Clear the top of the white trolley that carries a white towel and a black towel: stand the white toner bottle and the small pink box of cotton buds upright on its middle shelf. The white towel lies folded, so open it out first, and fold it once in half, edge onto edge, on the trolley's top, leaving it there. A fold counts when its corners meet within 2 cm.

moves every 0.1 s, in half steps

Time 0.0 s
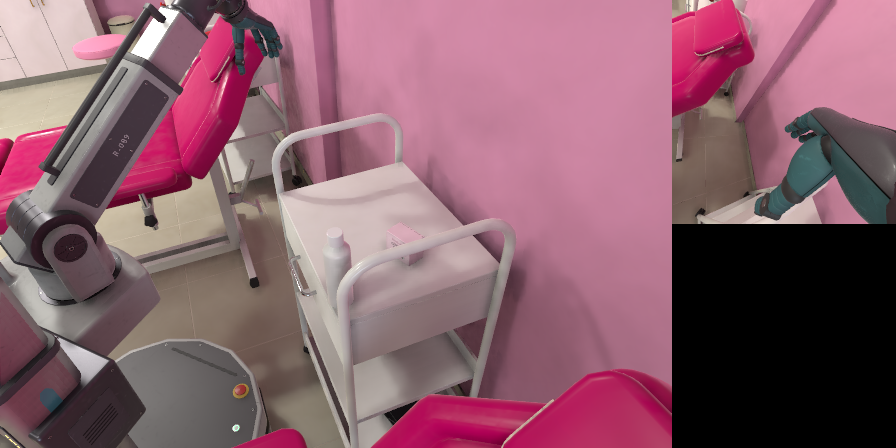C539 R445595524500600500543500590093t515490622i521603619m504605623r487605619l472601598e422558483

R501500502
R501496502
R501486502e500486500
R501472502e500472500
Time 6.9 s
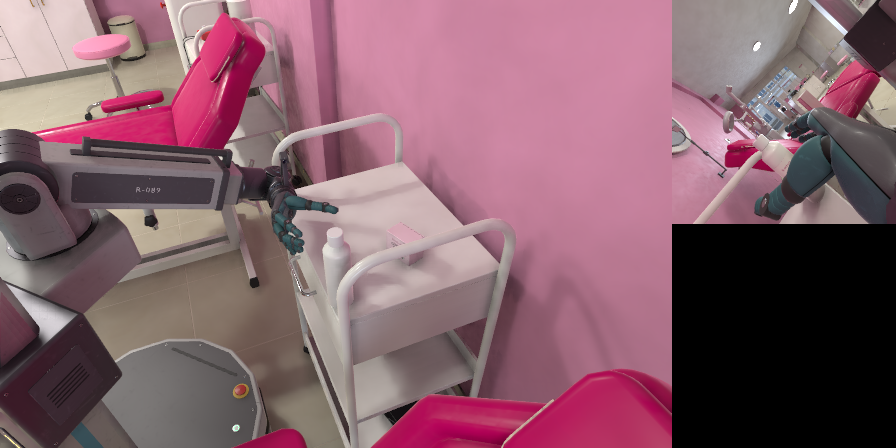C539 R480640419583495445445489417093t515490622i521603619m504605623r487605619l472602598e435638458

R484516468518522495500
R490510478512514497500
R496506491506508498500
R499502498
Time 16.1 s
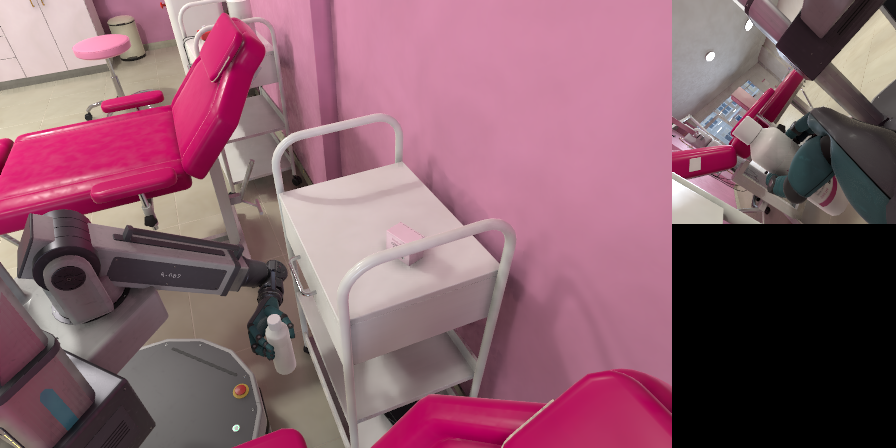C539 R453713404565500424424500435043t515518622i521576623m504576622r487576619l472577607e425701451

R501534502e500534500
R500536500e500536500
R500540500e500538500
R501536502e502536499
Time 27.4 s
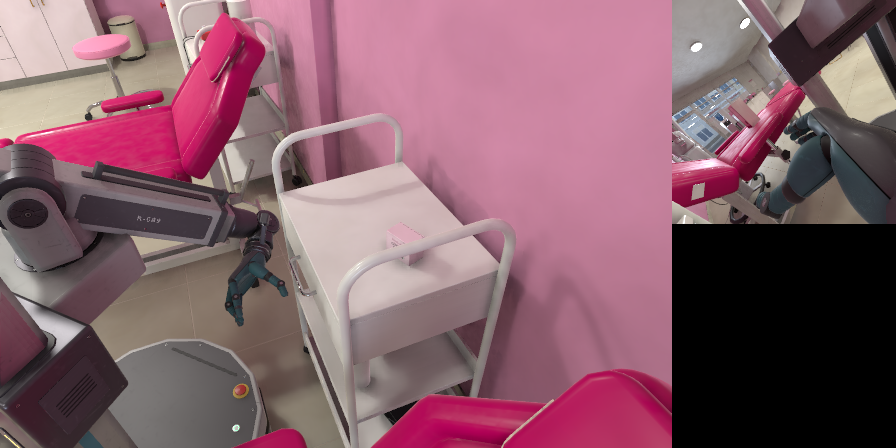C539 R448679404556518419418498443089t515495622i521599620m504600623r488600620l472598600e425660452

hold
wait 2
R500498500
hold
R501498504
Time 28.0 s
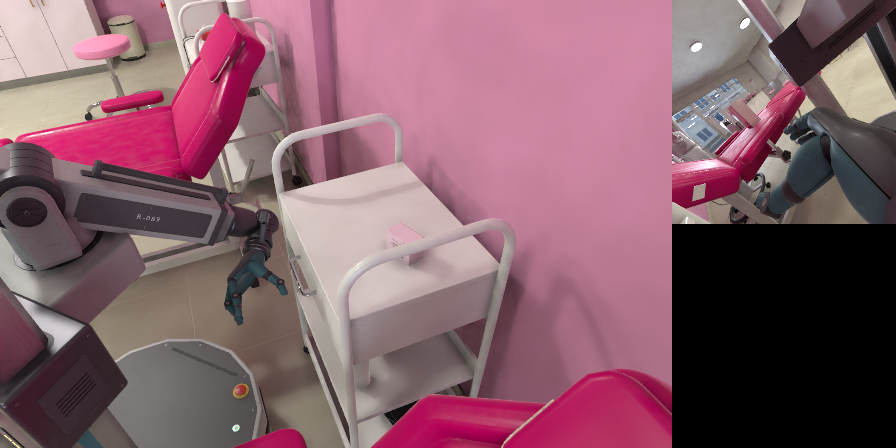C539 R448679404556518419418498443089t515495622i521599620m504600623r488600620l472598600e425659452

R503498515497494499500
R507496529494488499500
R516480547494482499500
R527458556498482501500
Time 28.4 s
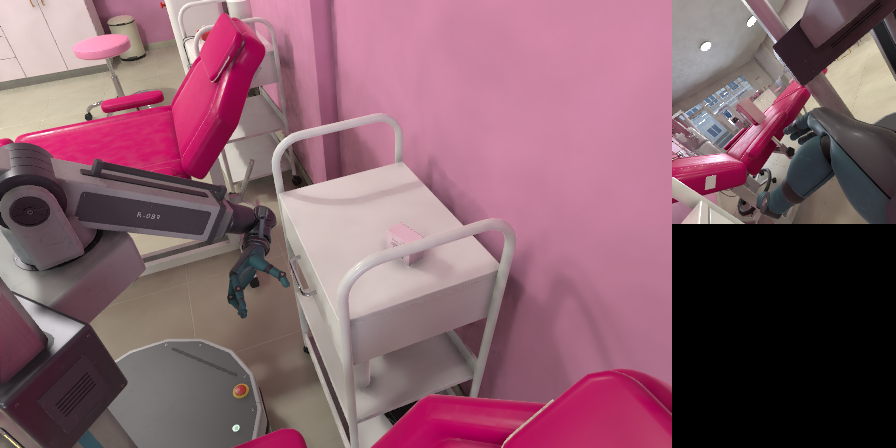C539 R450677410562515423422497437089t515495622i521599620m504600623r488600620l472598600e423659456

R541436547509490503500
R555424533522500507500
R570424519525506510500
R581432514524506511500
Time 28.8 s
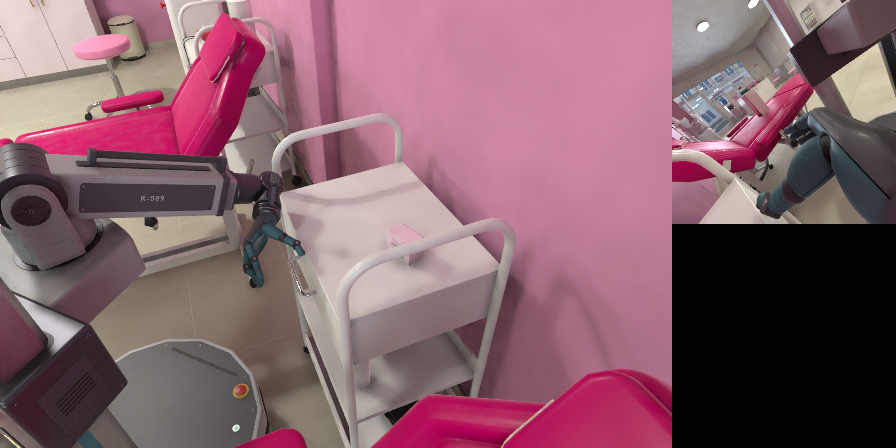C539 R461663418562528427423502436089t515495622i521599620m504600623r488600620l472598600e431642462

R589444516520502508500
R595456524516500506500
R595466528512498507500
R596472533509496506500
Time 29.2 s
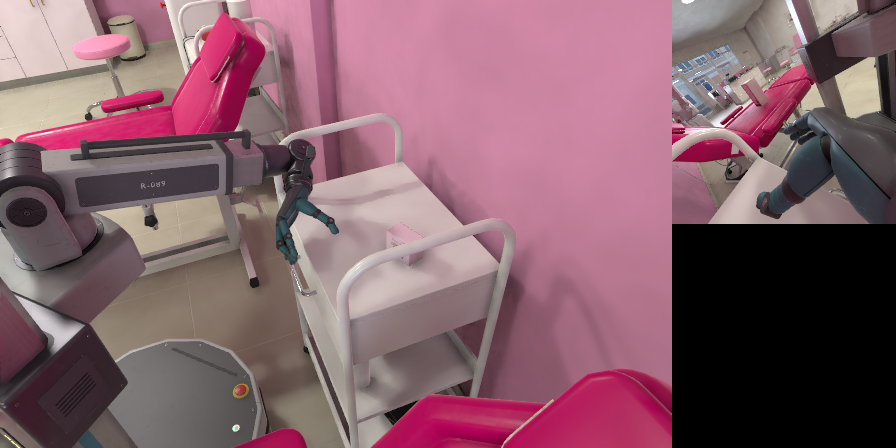C539 R480653422558542430422505438089t515495622i521599620m504600623r488600620l472598600e450628465

R597476534506494506500
R598478536506494506500
R598482536507494507500
R598486536507496507500
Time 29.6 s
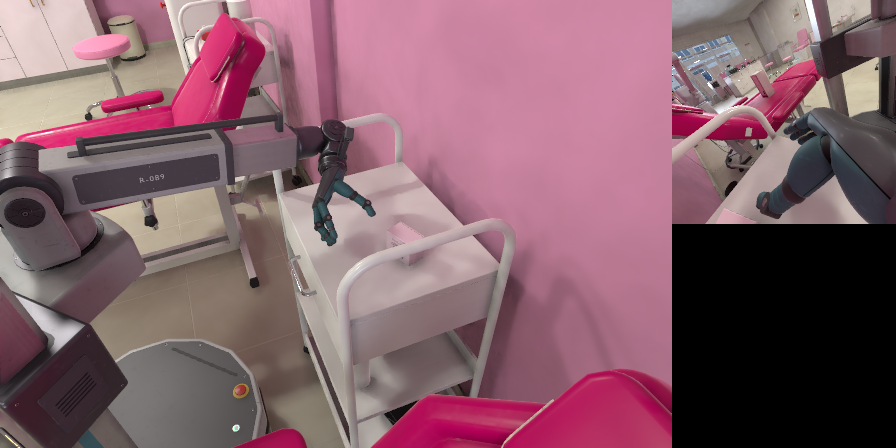C539 R498649429558547434423505436089t515495622i521599620m504600623r488600620l472598600e470622472

R594492534505498508500
R585496531501500509500
R567498525501502509500
R548498519500504507500
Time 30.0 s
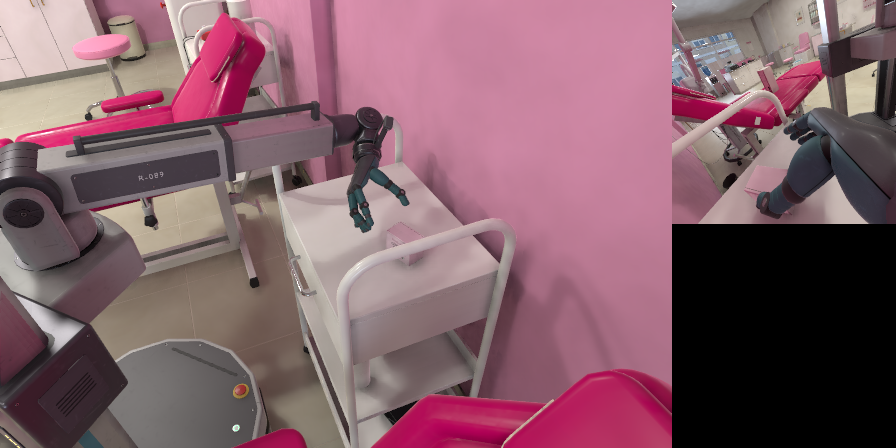C539 R517648435555553435423502436089t515495622i521599620m504600623r488600620l472598600e489620478

R524498511
hold
R500498500500500500500
hold
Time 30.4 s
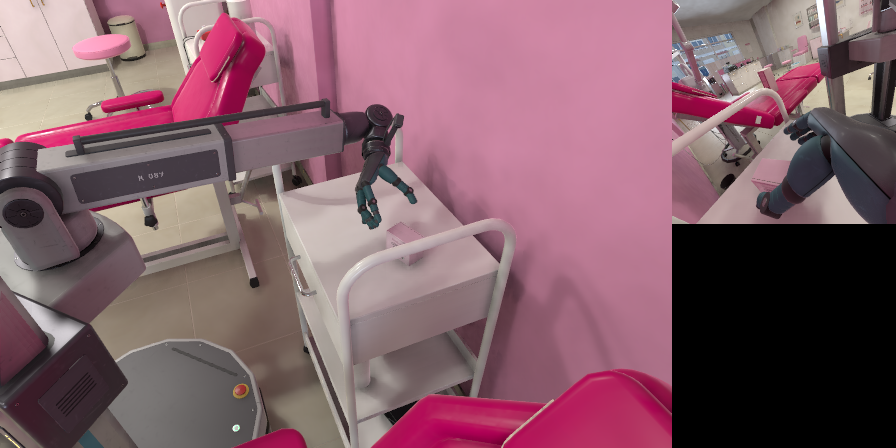C539 R521648437552554434422500438089t515495622i521599620m504600623r488600620l472598600e493620479

R503504501t500502500i500498500m500498500r500499500l500499501
R506520494t500505500i500495501m500495500r500496500l500496502
R510538486t500505500i500497501
R517552479t500505500i500497501m500495500r500496500l500496502
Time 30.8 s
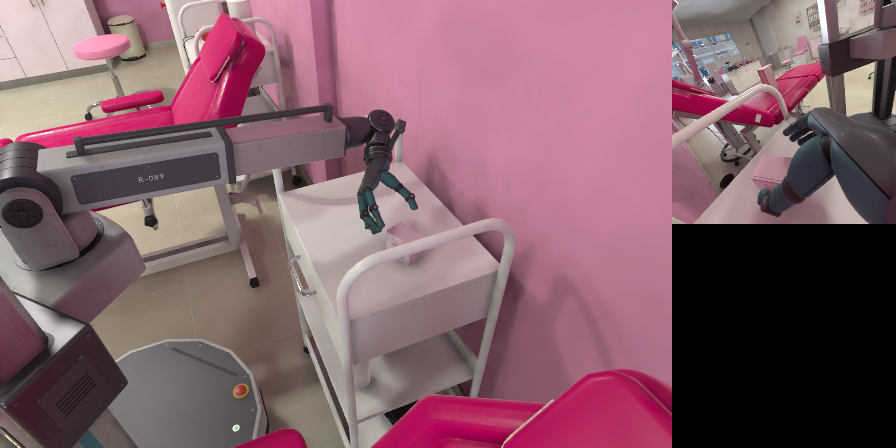C539 R522652435552554434422500438082t515499622i521595621m504596623r488597620l472595602e494624478

R521556477t500502500i500496501m500499500r500496500
R519548478t500506501i500493501m500499500
R516534480t500502500i500499500m500499500r500499500
R510516489i500501500r500499500
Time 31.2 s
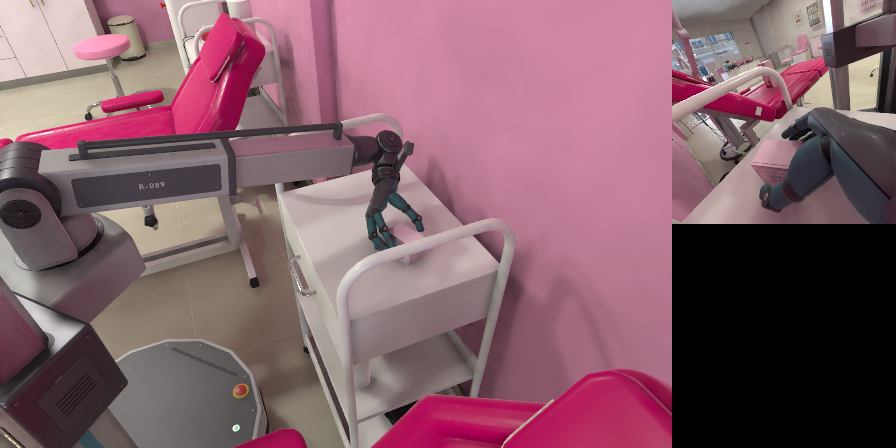C539 R526662430552554434421500438073t515504622i521590622m504594623r488594620l472593603e498633474

hold
R499500503m500499500
hold
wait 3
R498500501
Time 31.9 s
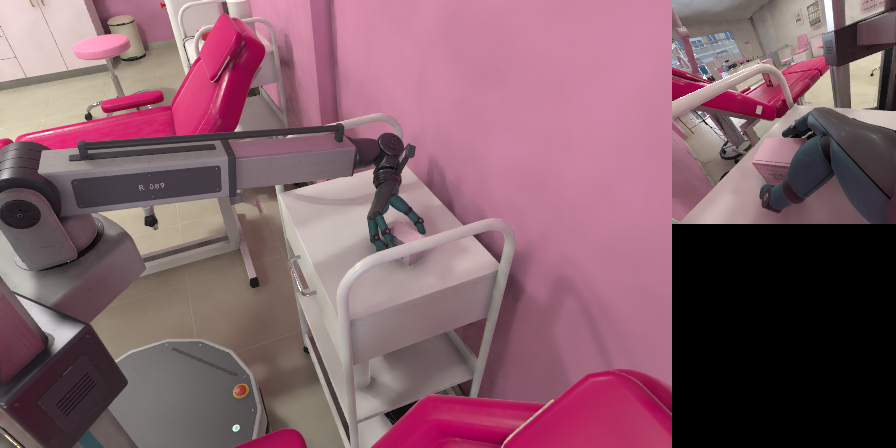C539 R527663430552555434422500438075t515503622i521593622m504593623r488593620l472593603e498633473

hold
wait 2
Rt500503500i500497501m500497500r500498500l500497501
Rt500505500i500495501m500495500r500496500l501496502
Ri500495501m500495500
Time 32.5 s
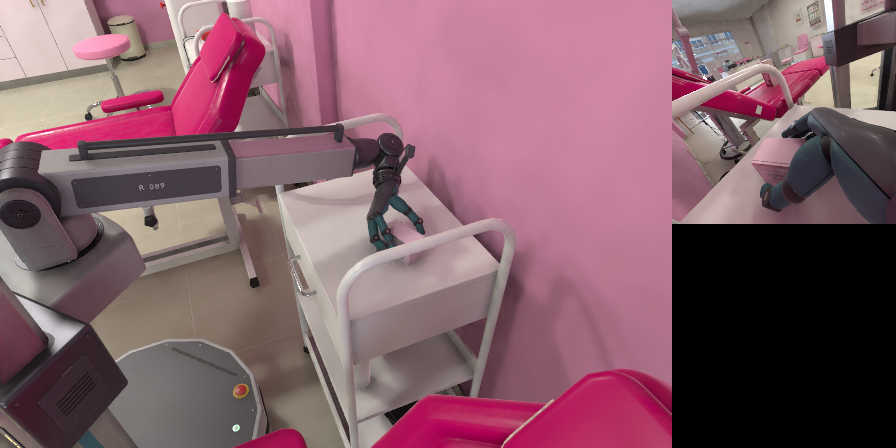C539 R526663430552555434422500438070t516505622i521590623m504590623r488591620l472590604e498633473

Rt499503500i500495500m500495500r500496500
Rt499502500i500496500m500495500r500496500l500497501
Rt500502500i500496500m500495500l500496501
Rt500502500i500495500m500495500r500496500l500496501
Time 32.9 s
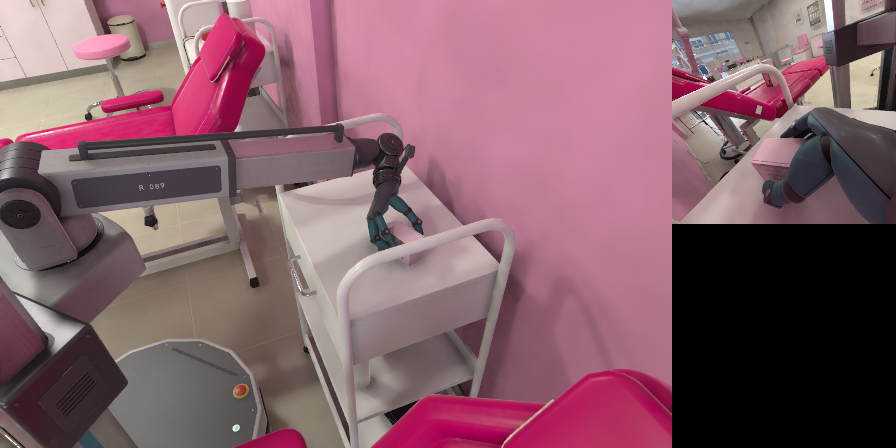C539 R526663430552555434422500438061t515509622i521584623m504584623r488587620l473587605e498633473

Rt500503500i500494500m500495500r500496500l500497501
Rt500503500m500495500r500496500l500499500
Rt500503500i500495500m500495500r500496500
Rt500504500i500495500m500495500r500496500l500498501
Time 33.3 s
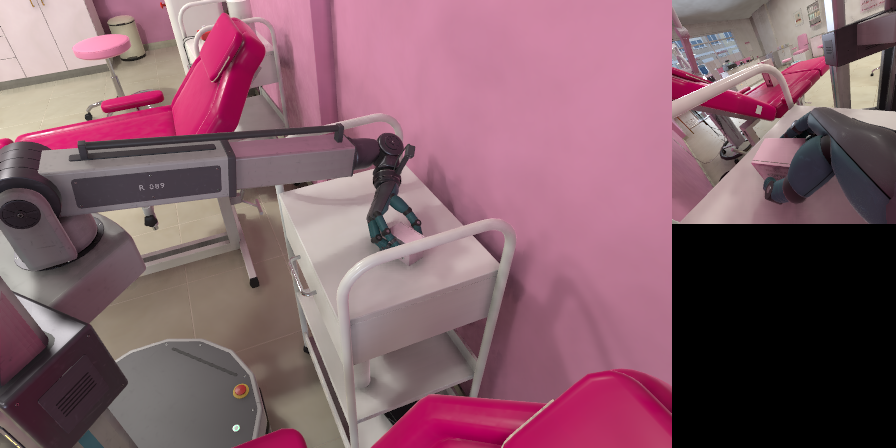C539 R526663430552555434422500438051t515512622i521578623m504578623r488582620l473584606e498633473

Rt500504500i500495500m500495500r500495500l500501500
Rt500504500i500495500m500495500r500495500l499500500
Rt500504500i500495500m500495500r500495500l500497501
Rt500499500i500495500m500499500r500494500l500497501
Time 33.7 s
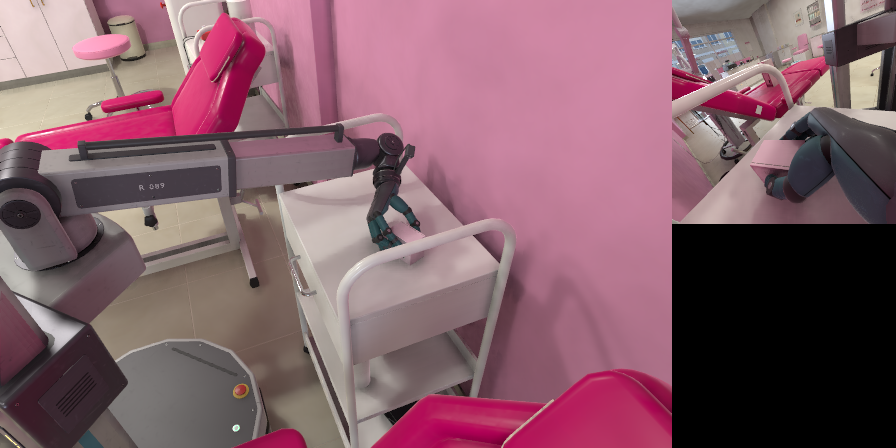C539 R526663430552555434422500438043t515515622i521573623m504573623r488576620l472583606e498633473

Rt500506499i500497500m500498499r500492500l500495501
Rt501514497i500495499m500497499l500493501
Rt501520495i500493498m500495498r500496499l500491501
R499486503t501519496i500492499r500495499l500491501
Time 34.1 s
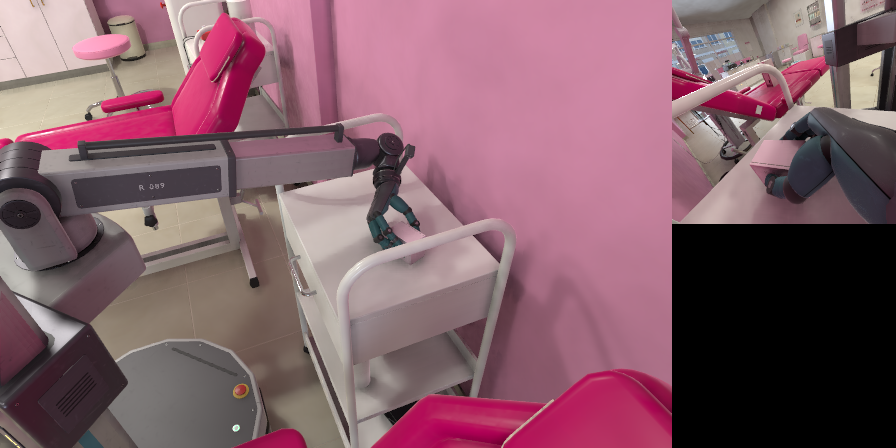C539 R526663430552555434422500438041t516516622i521572623m504572623r488572620l472577607e498633473

R498464501t500519496i500489498m500493498l500492500
R482450495r500496499
R453448483r500496499l501500500
R423458474m500495499l500499500
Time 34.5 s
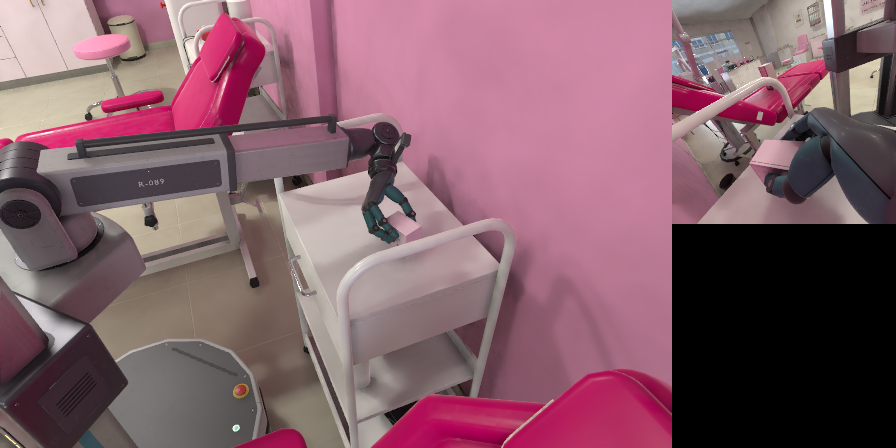C539 R524655429552555434422500438039t516517622i521571623m504571622r487570620l472569608e493625471

R407470468500502500500
R401482467500504500500t499519496l500499500
R399490466
R397494467499504498500
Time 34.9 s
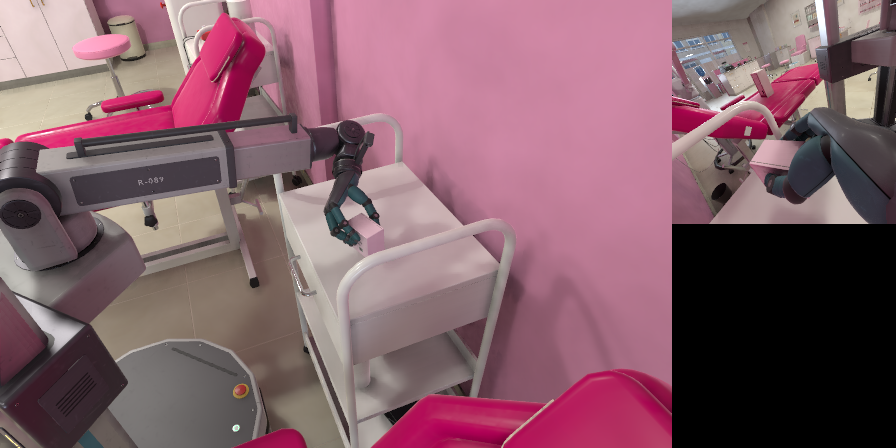C539 R501649421552555434421501439039t516517622i521571623m504571623r487570620l472570608e473621464

R398498469
R396506473501506497500
R396516477502506496500
R399532485499506496500
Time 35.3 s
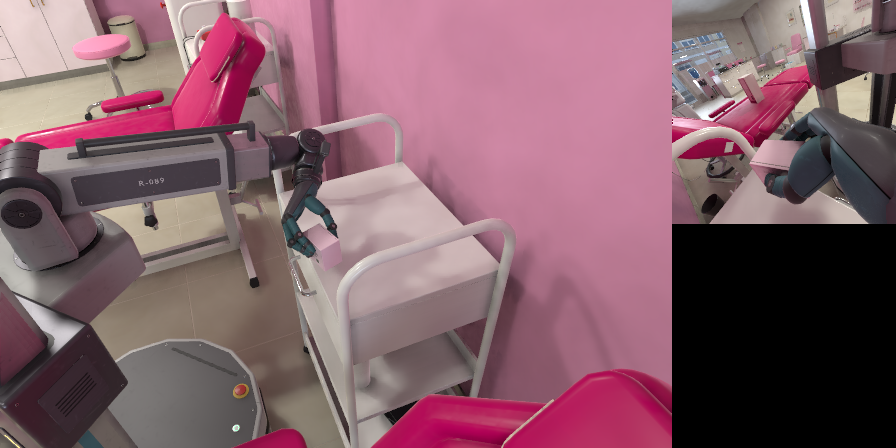C539 R479650415551554433420503441039t516516622i521571623m504571623r487570620l473570608e452621457

R407550497498508497500t498519496
R417566509496508498500
R427578519494508502500
R434584527493504504500
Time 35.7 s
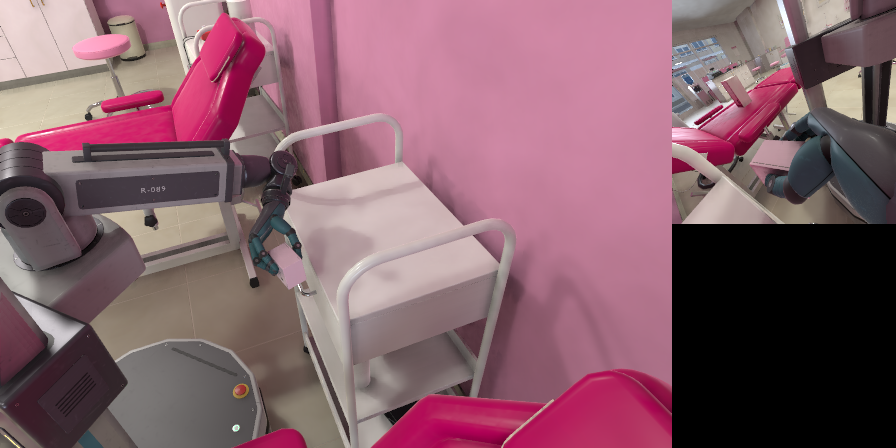C539 R460663416550550429417503444039t515516622i521571623m504571623r487570620l472570608e436632458

R438586529492498505500
R436586530492494505500
R435588533494490506500
R444590527499488506500
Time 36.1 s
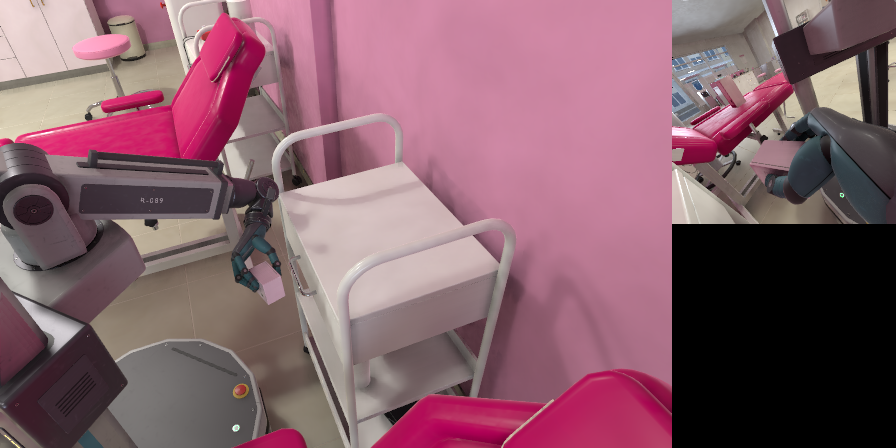C539 R448679421551547428420497441039t515516622i521571623m504571623r487570620l472570608e424649463

R457596519504486507500
R481596503510482508500
R511588483514478507500
R526566474512478507500
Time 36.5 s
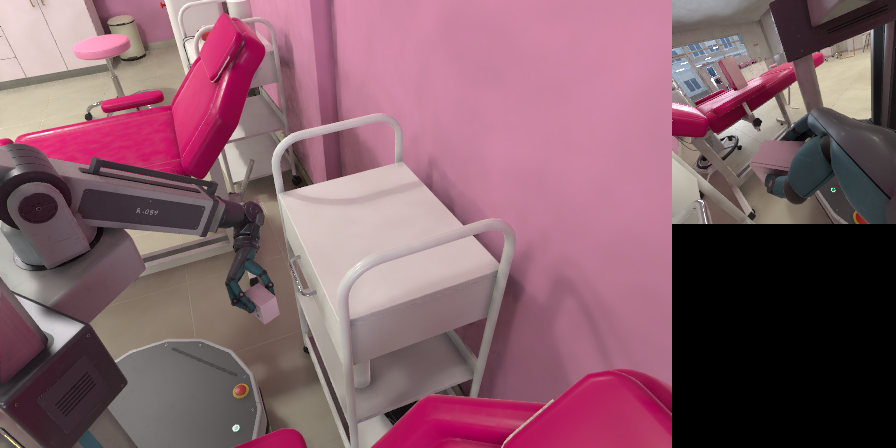C539 R442701422559552439430497429039t515516622i521571623m504571623r487570620l472570608e416663462

R525542476509482506500
R518522483505486504500
R507508493
hold
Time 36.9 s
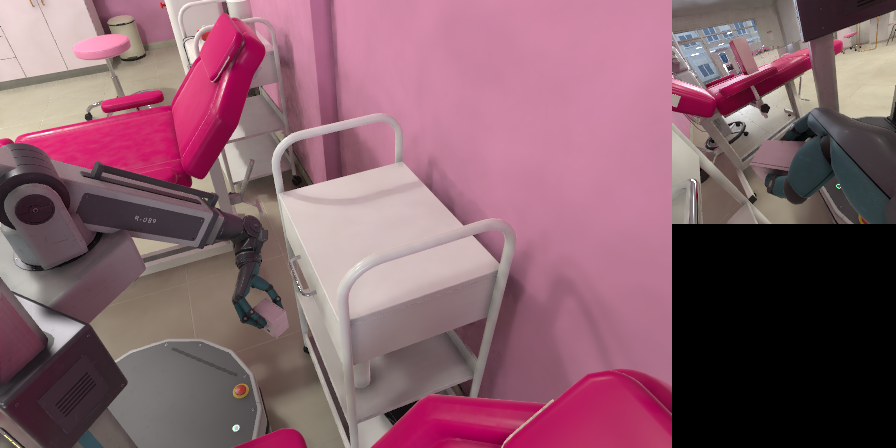C539 R446707418564556447437498422039t515516622i521571623m504571623r487570620l472570608e415667457

R501500502501500502500
hold
hold
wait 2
Rt498520496i499491499m501495499r501497499l499499500
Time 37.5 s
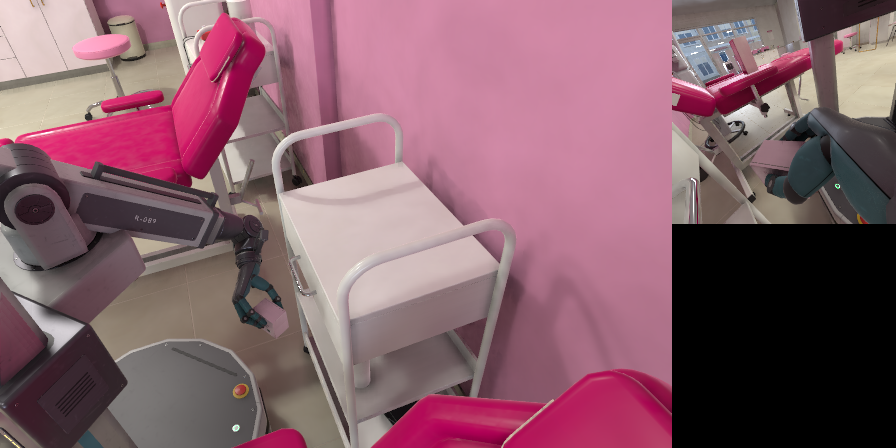C539 R446707419563556447437498422039t515516622i521571623m504571623r487570620l472570608e415666457

R503500501
hold
hold
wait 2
R500508500
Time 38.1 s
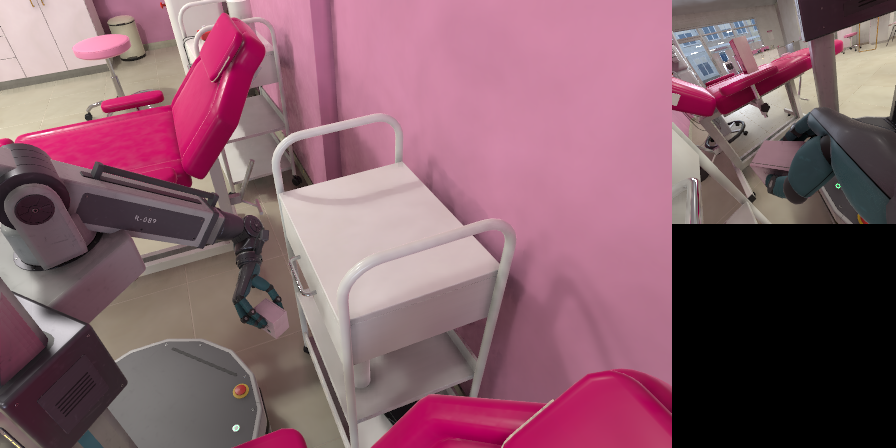C539 R446707418563556447437498422040t515516622i520571623m504571623r488571619l472570608e415666457

R500518500e500518500
R501528502e500528500
R501536502e500536500
R501542502t499520495r500498500l501498500e500542500
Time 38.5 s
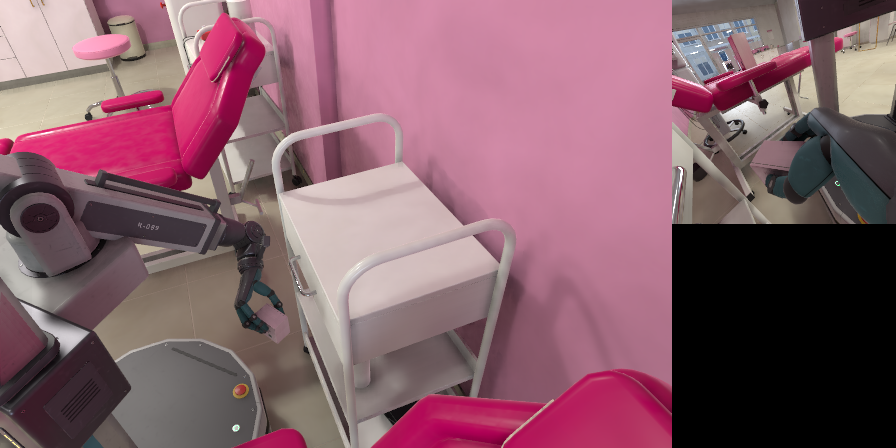C539 R446713418563556447437498422040t515516622i520571623m504571623r488571619l472570608e415672457

R501550502e500550500
R501556502e499554503
R500550500r501496499l500499500e500548500
R500538500e500538500
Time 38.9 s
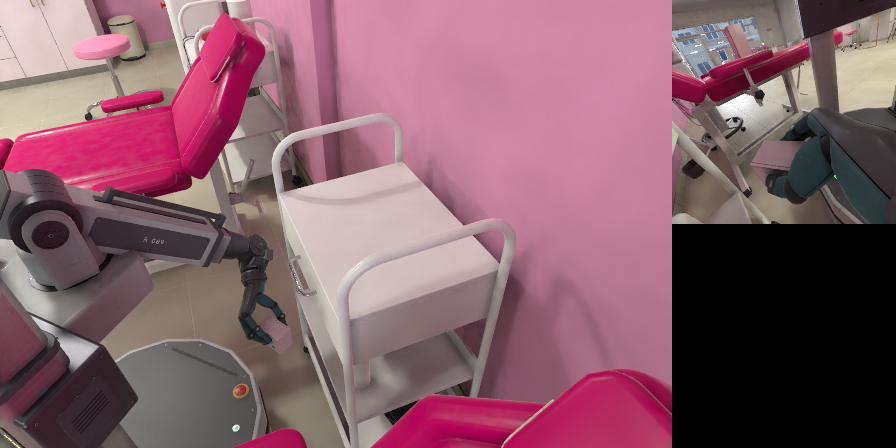C539 R446724418564556447437498422040t515517622i520571623m504571623r488571620l472571608e415683457

R500540500e500540500
R500544500e500544500
R501546502e500546500
R501544502e500546500
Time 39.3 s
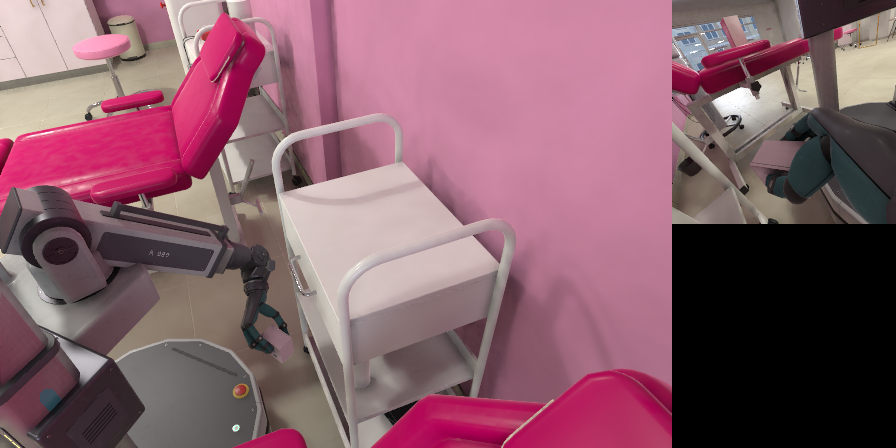C539 R446734418563556447437498422040t515517622i520571623m504571623r488571620l472571608e415692457

R501544502e500544500
R500546500e500544500
R500540500m500495499r500497499e498540501
R500538500e500538500
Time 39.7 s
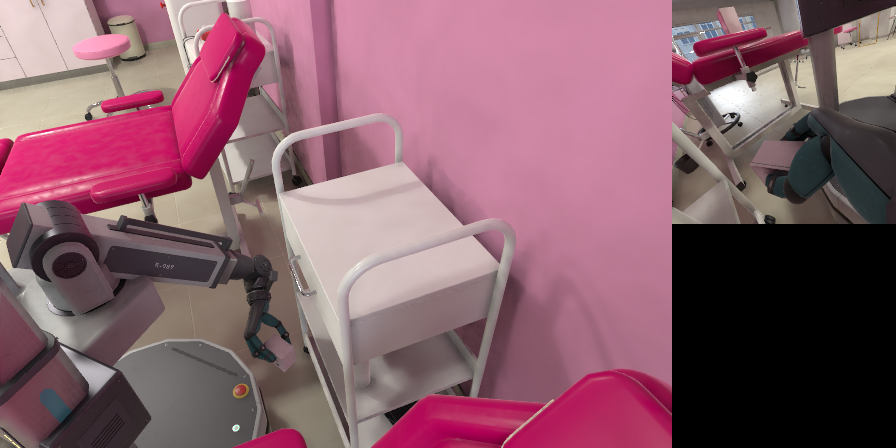C539 R446742418563556447437498422040t515517622i520571623m504571623r488571620l472571608e415702457

R499542503e500542500
R501546502e500546500
R500542500r500498500e500542500
R500542500e500542500
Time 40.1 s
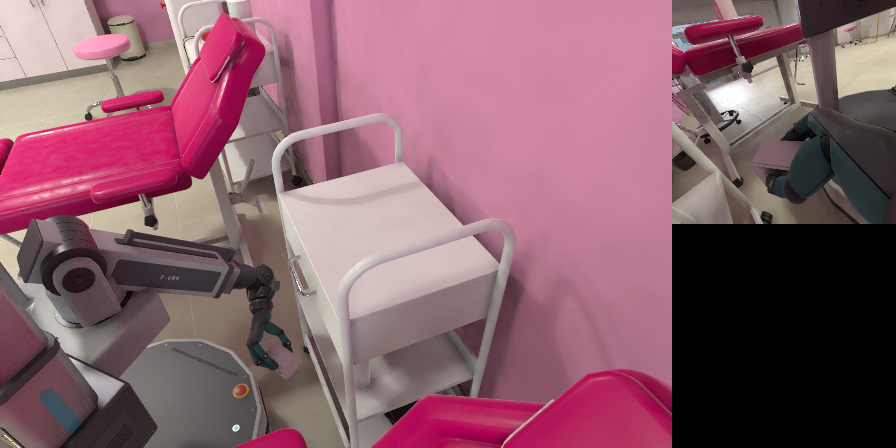C539 R446752418563556447437498422040t515517622i520571623m504571623r488571619l472571608e415711457

R501542502e500544500
R501546502e500546500
R500546500e500544500
R500534500e500536500
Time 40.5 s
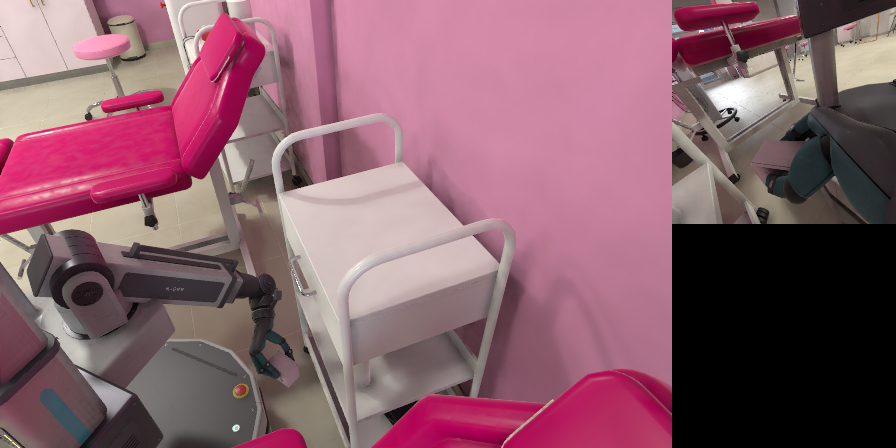C539 R446762418563556447437498422040t514517622i520571623m504571623r488572620l472571608e415721457

R500534500e500536500
R501536502e498538501
R501530502e500532500
R500520500t500519495r500497499
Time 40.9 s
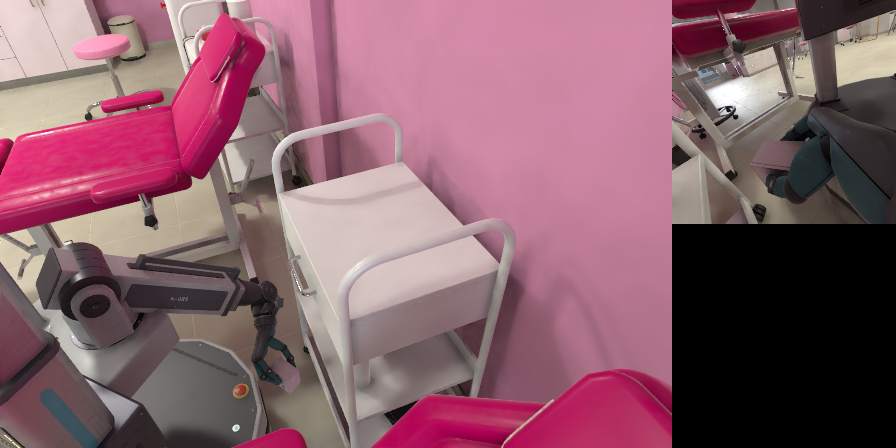C539 R446769419563556447437498422040t514517622i520571623m504571623r488572620l472571608e415728457

R500512500
hold
hold
hold
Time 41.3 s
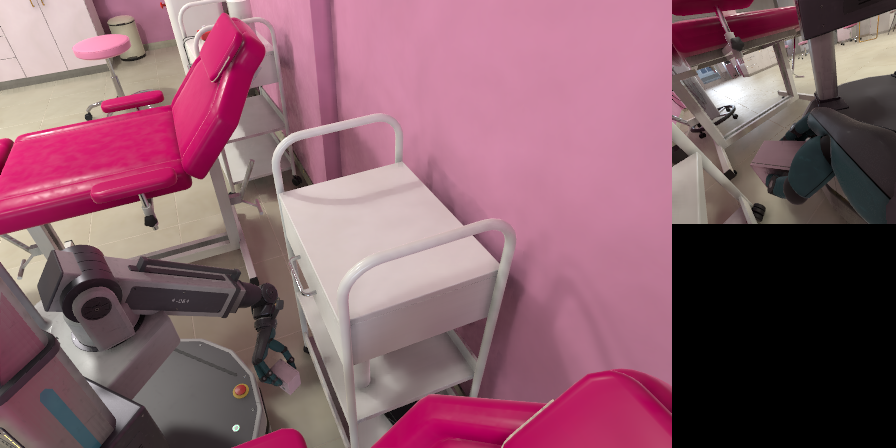C539 R446770418563556447437498422040t515517622i520571623m504571623r488571619l472571608e415729457

R511490517501496497500
R524478532499490496500
R535466549501482497500
R544460560501476497500
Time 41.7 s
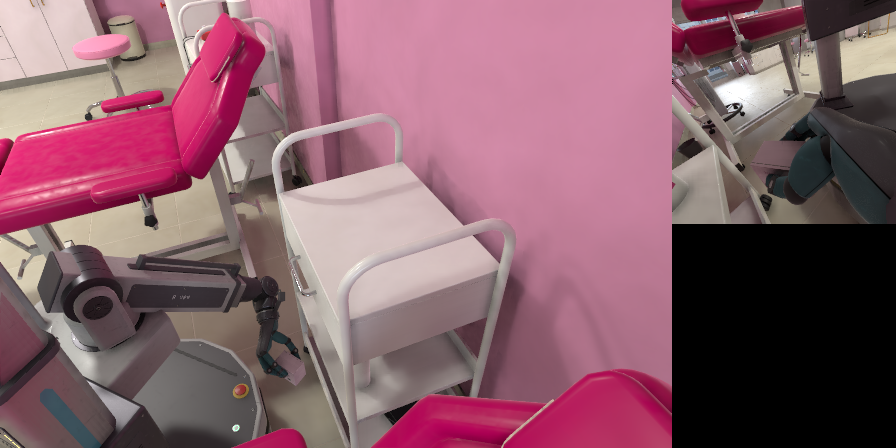C539 R451766425568555452443499418040t515517622i520571623m504571623r488571619l472571608e416726461

R547456567501472497500
R545460569499470498500
R536470558493468497500
R530480545488468493500
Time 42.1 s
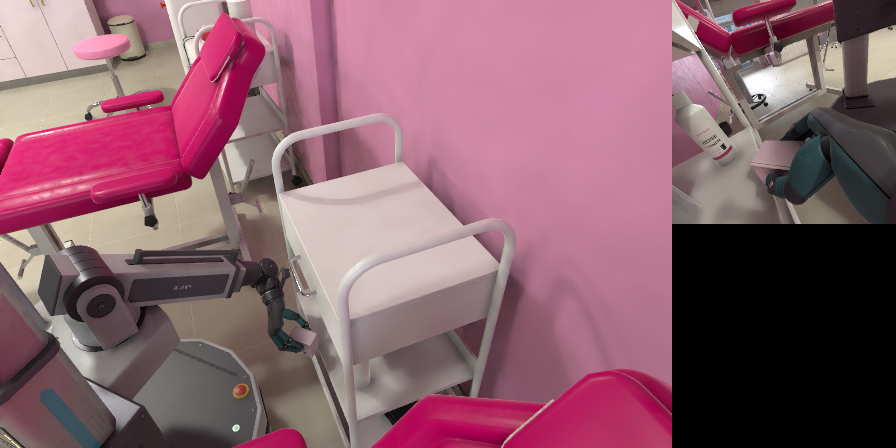C539 R460758439577554466461499408040t515517622i520571623m504571623r488571619l472571608e416720468

R529482529485470488500
R534480519481472486500
R542480513479474483500
R553482511483474482500
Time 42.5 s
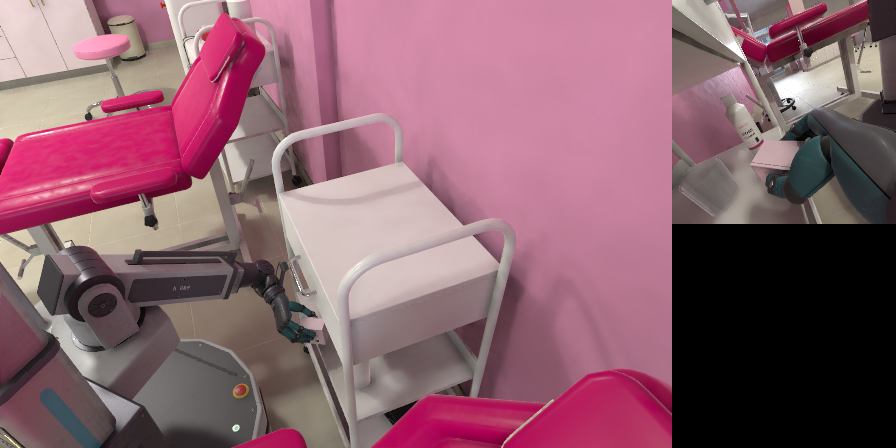C539 R468753444588542477480489403040t515517622i520571623m504571623r488571619l472571608e414723469

R567498507496476493500t501519496r500498500
R574514504508478504500
R557522503514486515500
R531520504517492522500
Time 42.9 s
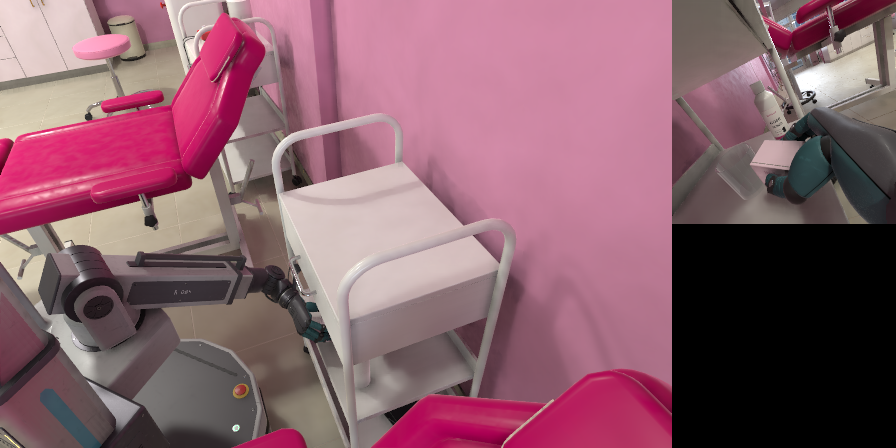C539 R482755446589544491494492401040t515517622i520571623m504571623r487571620l472571608e421724465

R515520505516496521500
R509524503512498514500
R504526502
R500522500502500503500
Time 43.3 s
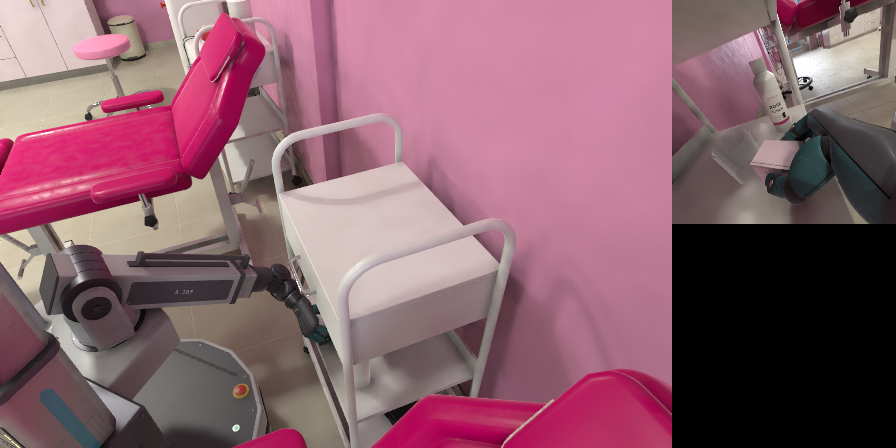C539 R484759446584554497497500400040t515517622i520571623m504571623r487571620l472571608e424722464

R500514500
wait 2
Rt499515497i500493499m500496499
Rt500505500i500498500m500499500r500499500l500499500
Rt500499500i500501500m500501500r500501500l500501500
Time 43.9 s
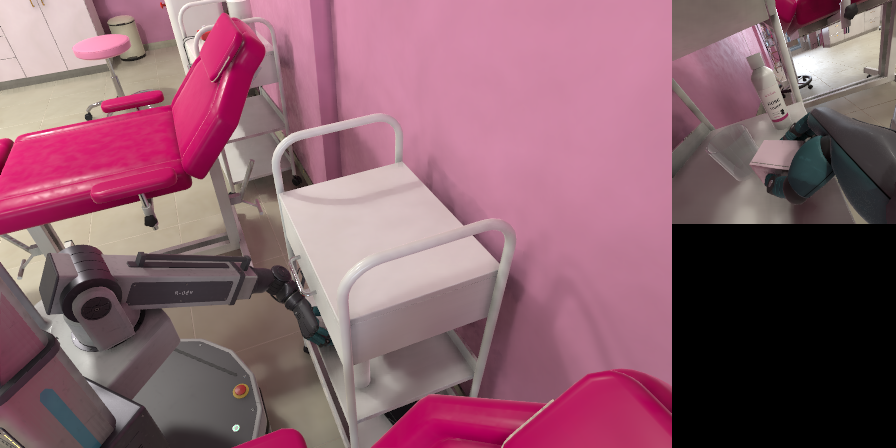C539 R484762446584554497497500400040t516516622i521571623m504571623r487571620l472571608e424723464

hold
Ri500501500m500501500r500502500l500502500
Rt500500499i500501500m500501500
Rt500497500i500503500m500503500r500503500l500503500
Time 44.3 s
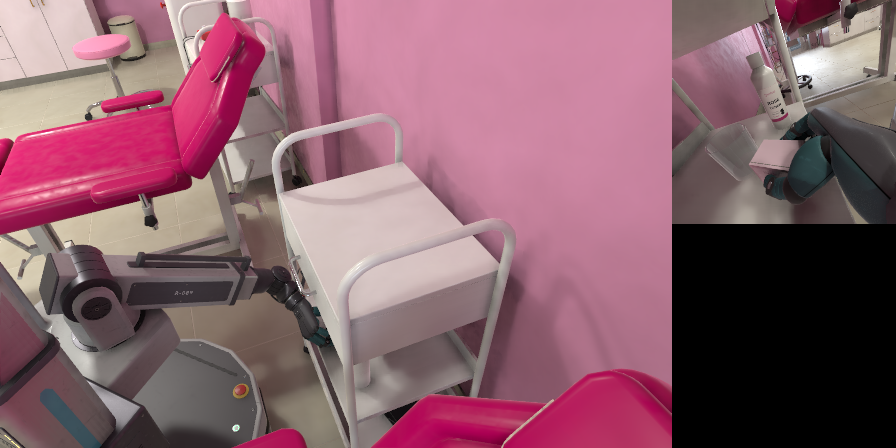C539 R484762446584554497497500400043t516514622i521573623m504573623r487573620l473573608e424723464

Rt499494500i500508500m500509500r500508500l500507499
Rt499492500i500512500m500511500r500512500l500512498
Rt499492500i500512500m500512500r500513500l500512497
Rt500491500i500511499m500511500r500512500l499513496
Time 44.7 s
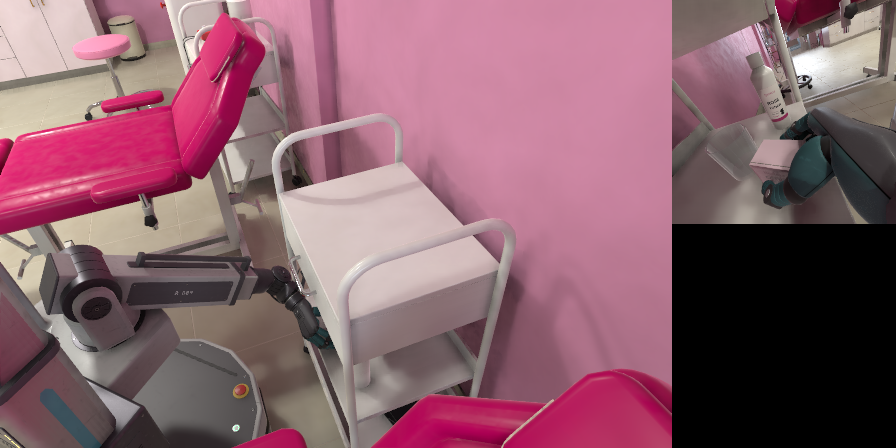C539 R484762446584554497497500400063t515506622i521585623m504584623r487585620l473584606e424723464

Rt500491500i500510498m500511499r500511500l499510496
Rt500490500i500511498m500511500r500511500l499510496
Rt500492500i500509498m500509500r500509500l500507497
Rt500496500m500506500l500505498
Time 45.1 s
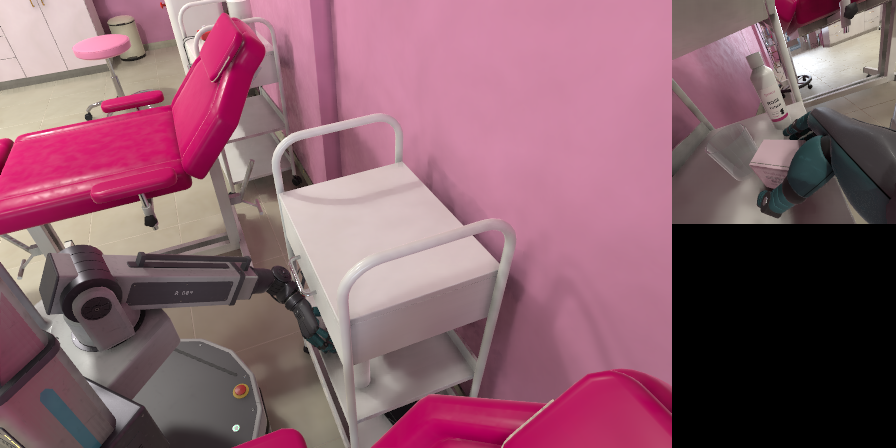C539 R484762446584554497497500400087t515495622i521597621m504597623r487598620l472596601e424723464

Rt500499500
R498498501t500501500
R487482502
R473466503496500498500
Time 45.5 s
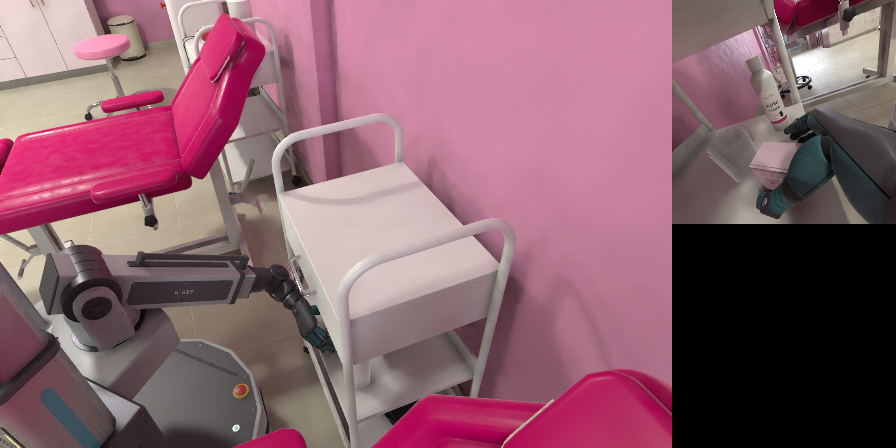C539 R483760446584554497496500400090t515495622i521599620m504600623r487601620l472598600e423722464

R464466507486498493500
R460472512475496488500
R455476515471498485500
R449476514473504484500
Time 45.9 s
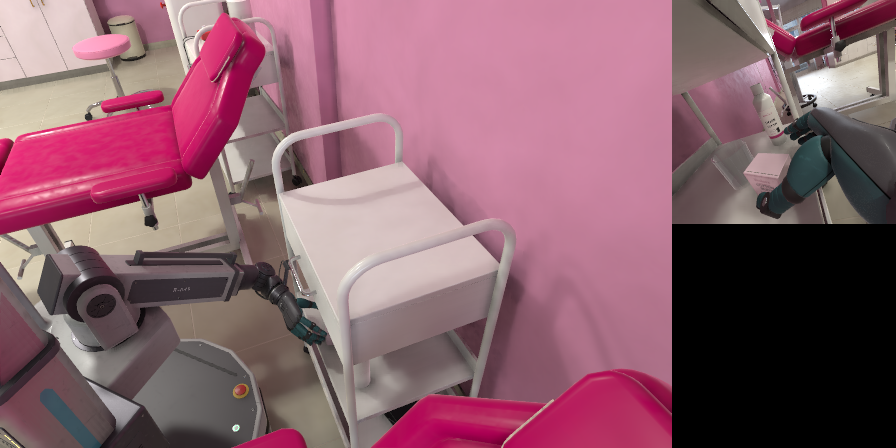C539 R473752448588546489497483402090t515495622i521599620m504600623r487601620l472598600e414722467

R447478506487516487500
R447480496500526488500
R443474494499530484500
R437468496494528480500
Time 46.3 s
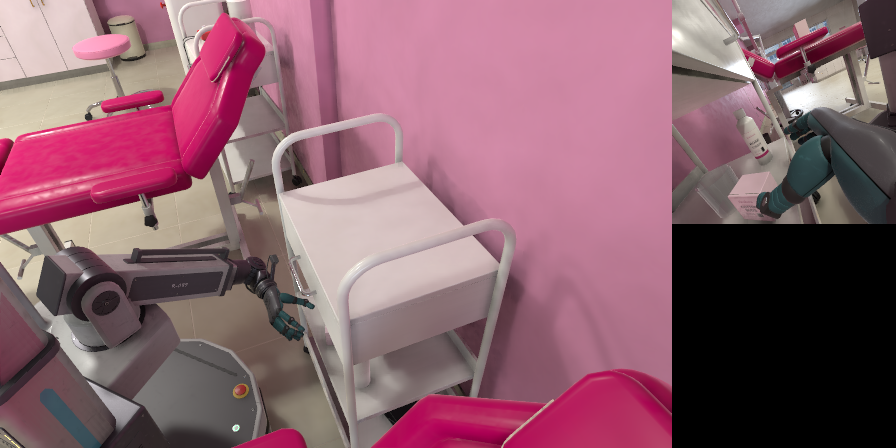C539 R460746447589535472478480404090t515495622i521599620m504600623r487601620l472598600e408723472

R437464498490524478500
R440466499487520477500
R450472500488516482500
R464478500491510487500
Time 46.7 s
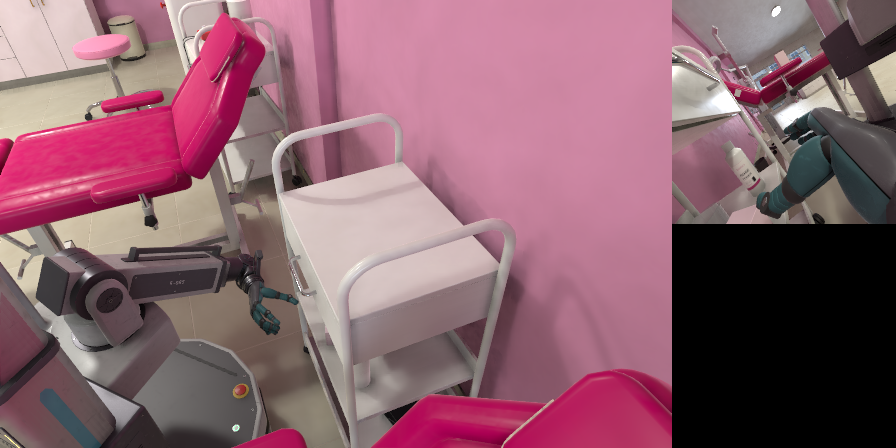C539 R448739447589520459463477410090t515495622i521599620m504600623r487601620l472598600e402724476

R481488500495506492500
hold
hold
hold
hold
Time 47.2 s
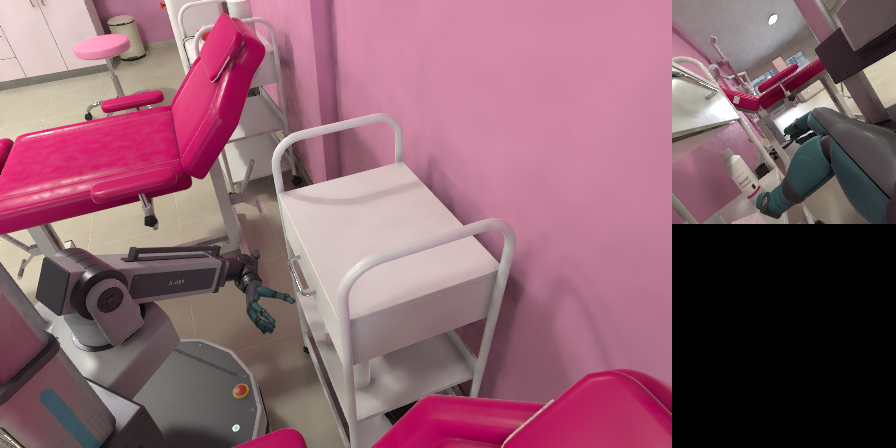C539 R447738447589517457461477411090t515495622i521599620m504600623r487601620l472598600e401724477

R500506500
R500514500e499514498
R501524502e500524500
R503534501e500534500
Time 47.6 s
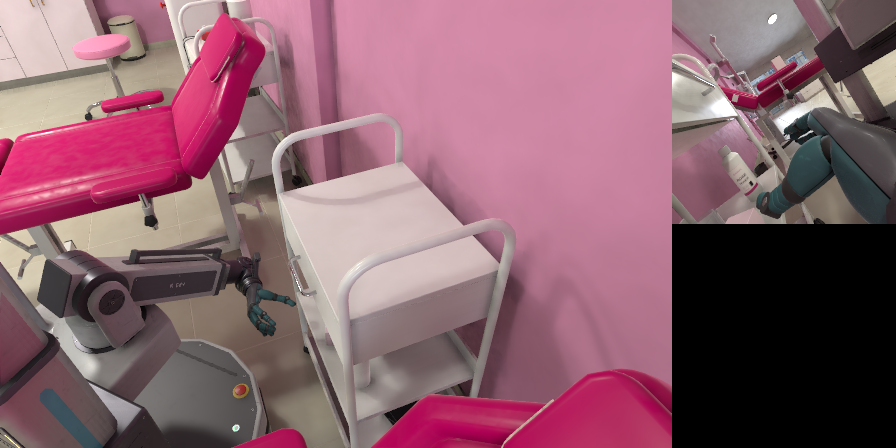C539 R447742447589517457461477411090t515495622i521599620m504600623r487601620l472598600e401727477

R502538499e499538498
R500536500e498536501
R501540502e498540501
R501540502e498540501
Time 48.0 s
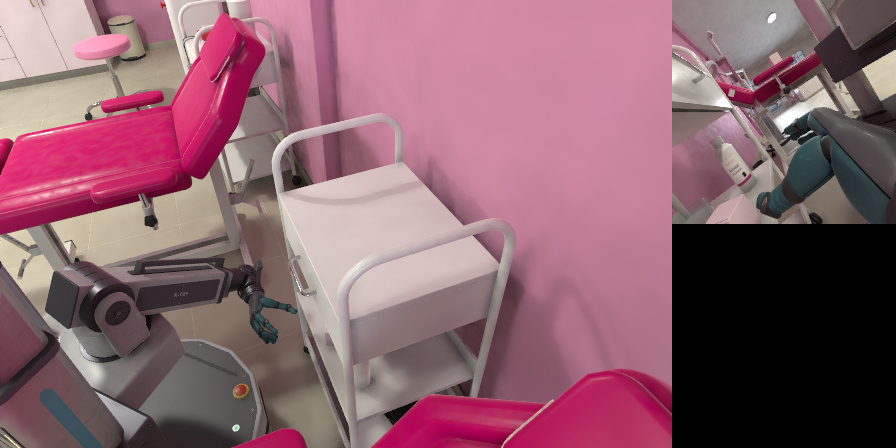C539 R447749447589517457461477411090t515495622i521599620m504600623r487601620l472598600e401735477

R500534500e498534501
R500538500e497538499
R501542502e500542500
R501536502e498536501
